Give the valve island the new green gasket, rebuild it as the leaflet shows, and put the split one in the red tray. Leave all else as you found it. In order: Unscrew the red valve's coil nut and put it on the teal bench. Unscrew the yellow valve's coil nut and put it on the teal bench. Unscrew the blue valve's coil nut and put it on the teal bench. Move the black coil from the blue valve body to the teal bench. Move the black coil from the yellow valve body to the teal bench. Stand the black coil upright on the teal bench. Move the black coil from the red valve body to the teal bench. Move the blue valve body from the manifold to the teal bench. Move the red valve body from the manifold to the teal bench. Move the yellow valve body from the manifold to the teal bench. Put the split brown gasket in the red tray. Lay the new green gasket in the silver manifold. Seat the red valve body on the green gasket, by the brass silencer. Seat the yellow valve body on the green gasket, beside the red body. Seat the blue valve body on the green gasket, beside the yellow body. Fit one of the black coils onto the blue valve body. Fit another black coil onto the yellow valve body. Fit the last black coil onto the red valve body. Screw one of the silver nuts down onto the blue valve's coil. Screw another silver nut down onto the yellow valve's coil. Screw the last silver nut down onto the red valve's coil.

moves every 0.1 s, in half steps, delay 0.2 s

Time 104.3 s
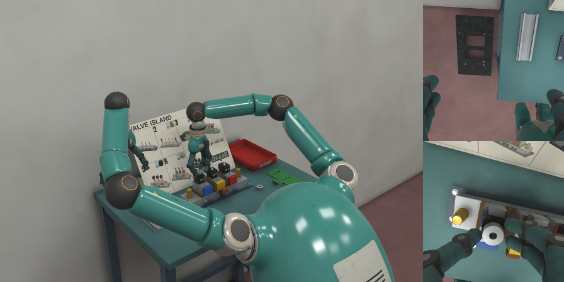C526 R483721642500600500571500570027t500477645i512521646m488522646e557662646 L428687579500600501579499561126t500575645i512426647m488426647e440664514

hold
R500500500500496500500t500503500i500497500m500497500
R500500500500494500500t500504500i500496500
Rm500496501
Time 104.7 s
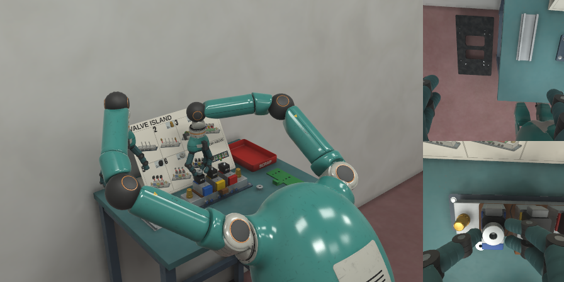C526 R483721642500600500575500567027t500477645i512521646m488522646e557662646 L428687579500600501579499561126t500575645i512426647m488426647e440664514

R500500500500496500500t500499500i500496500m500496500
R500500500500494500500i500496500m500496500
R502500501500494500500t500503499i500499499m500499499
R500500500500490500500t500510497i500495498m500495498
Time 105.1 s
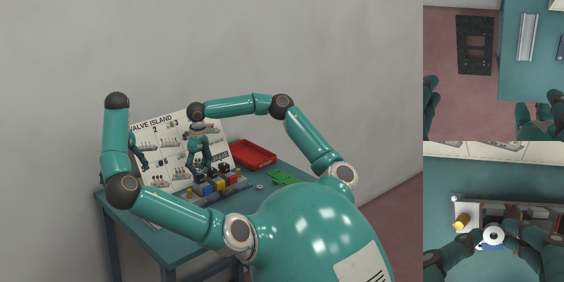C526 R483721642500600500572500569021t500480645i512518646m488518647e557662646 L428687579500600501579499561126t500575645i512426647m488426647e440664514

R500500500500482500500
R500500500500462500500
R502498501500442500500t500509497i500494498m500494498
R502498501500418500500t500510497i500493498e501512511
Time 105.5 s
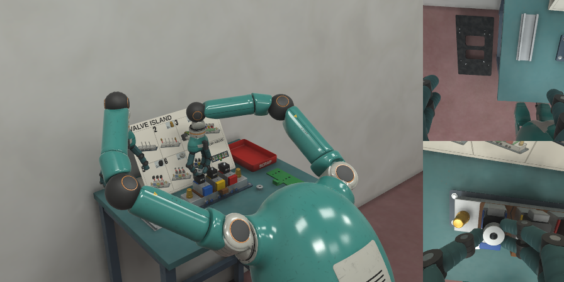C526 R483721642500600500563500578018t500481645i512516646m488515646e557663647 L428687579500600501579499561126t500575645i512426647m488426647e440664514

R500498500500398500500i500492498m500493498
R500498500499390502500t500512495i500491497m500493497e498516511
R500498500499390502500t500513495m500491497
R500498500502388501500t500514494i500489496m500490496
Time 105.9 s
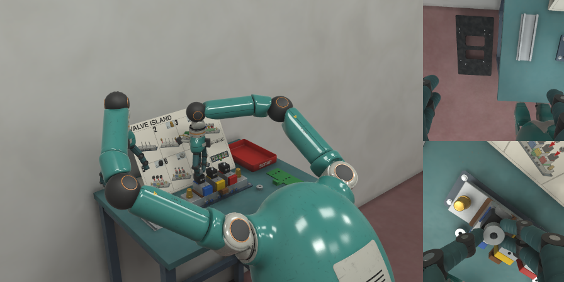C526 R483721642501600500503500600017t500482645i512516646m488515646e557666650 L428687579500600501579499561126t500575645i512426647m488426647e440664514

R500498500500388500500e498516509
R500498500499390502500t500515494
R500498500499390502500
R500498500500388500500e498514506
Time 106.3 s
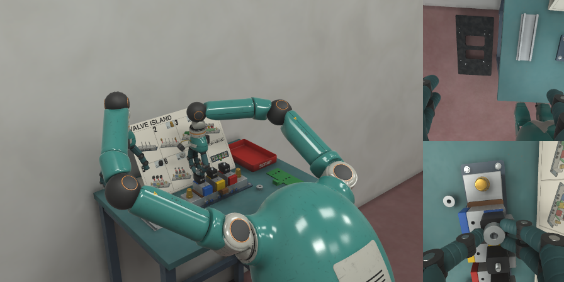C526 R483721642500600501435500576016t500482645i512516646m488515645e556669651 L428687579500600501579499561126t500575645i512426647m488426647e440664514

R498498499500388500500
R498498499500388500500
R498498499500388500500e496514505
R500498497502388501500
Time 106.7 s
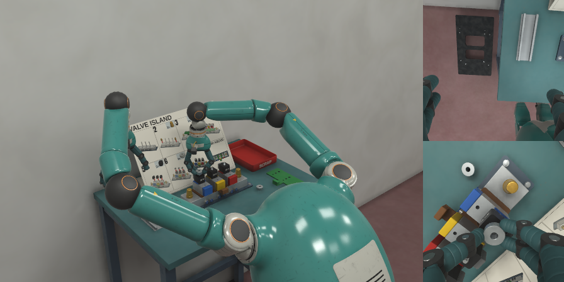C526 R483721642500600500400500493016t500482645i512515646m488515645e555675654 L428687579500600501579499561126t500575645i512426647m488426647e440664514

R500498497499388502500
R500498497500388500500e497512503
R500498497500388500500
R500498497500390500500
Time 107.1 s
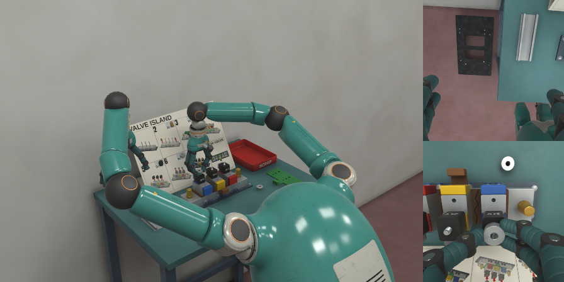C526 R483721642500600499438499421016t500482645i512515646m488515645e555678655 L428687579500600501579499561126t500575645i512426647m488426647e440664514

R500498497500390500500e496512502
R500498497502388501500
R501498498500388500500e499508502
R501498498500388500500
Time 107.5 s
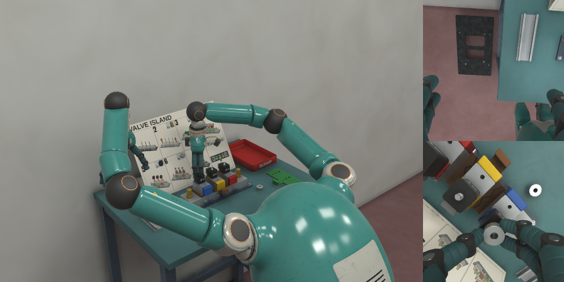C526 R483721642500600500506500400016t500482645i512515646m488515645e554680655 L428687579500600501579499561126t500575645i512426647m488426647e440664514

R501498498500388500500
R501498498500388500500e497506500
R501498498500396500500
R501498498500436500500
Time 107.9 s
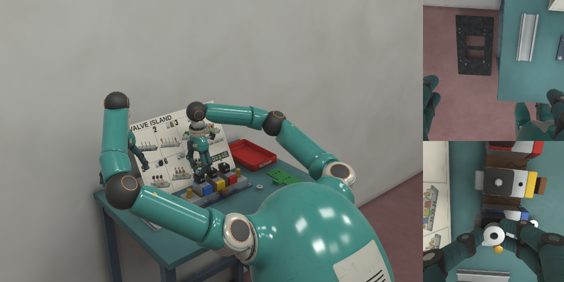C526 R483721642500600500584500446016t500482645i512515646m488515645e553683656 L428687579500600501579499561126t500575645i512426647m488426647e440664514

R501498498499476502500
hold
hold
R500498500500506500500t500511496i500491497m500492498
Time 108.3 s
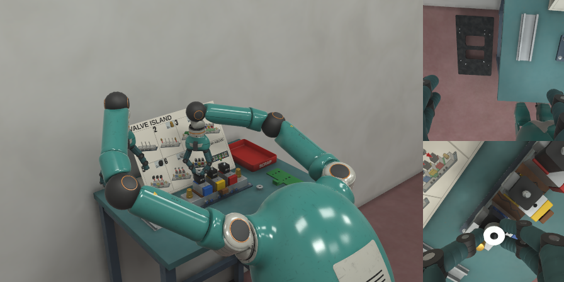C526 R483721642500600500598500483016t500482645i512515646m488515645e552684656 L428687579500600501579499561126t500575645i512426647m488426647e440664514

R500498500501518498500t500504499i500497499m500497499
R501498498501544498500t500499500i500501500m500501500
R500498500500572500500t500498500i500502500m500502500
R500498500500592500500t500497500i500503500m500503500e504488498
